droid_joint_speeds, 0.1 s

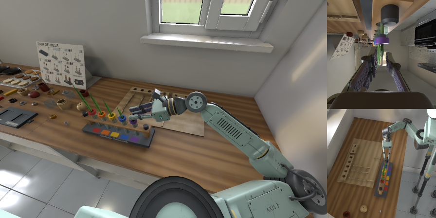R joints 68 77 -74 138 133 -51 141, 503 213 162, -17 93 -34, -98 -18 0, 20. Torso joints 619. Base. Camera 235 20 501, 68 18 -71, 25 -97 0

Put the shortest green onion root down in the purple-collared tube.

[0.18, -0.09, 0.13, -0.08, 0.18, -0.30, -0.13, 0.83, 0.000, 0.000, 0.000, 0.00]
